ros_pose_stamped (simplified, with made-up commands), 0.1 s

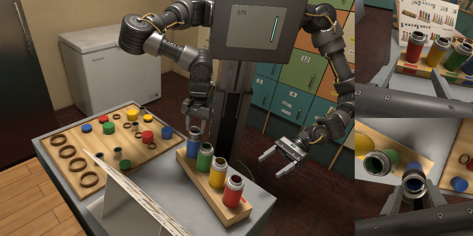R 402 -206 959, 0 0 -100, -28 -96 0, 50. L 544 71 931, 52 -77 -37, -83 -56 0, 74. Base. Camera 1185 -211 1550, -82 -7 -57, -11 99 3
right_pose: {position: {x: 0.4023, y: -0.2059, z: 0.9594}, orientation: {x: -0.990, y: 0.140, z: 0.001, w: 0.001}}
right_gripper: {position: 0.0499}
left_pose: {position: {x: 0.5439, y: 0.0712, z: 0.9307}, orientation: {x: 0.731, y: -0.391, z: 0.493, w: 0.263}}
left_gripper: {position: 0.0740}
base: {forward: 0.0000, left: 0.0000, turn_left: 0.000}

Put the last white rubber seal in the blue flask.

right_pose: {position: {x: 0.4024, y: -0.2065, z: 0.9591}, orientation: {x: -0.990, y: 0.140, z: 0.000, w: 0.002}}
right_gripper: {position: 0.0395}
left_pose: {position: {x: 0.5438, y: 0.0712, z: 0.9308}, orientation: {x: 0.731, y: -0.391, z: 0.493, w: 0.263}}
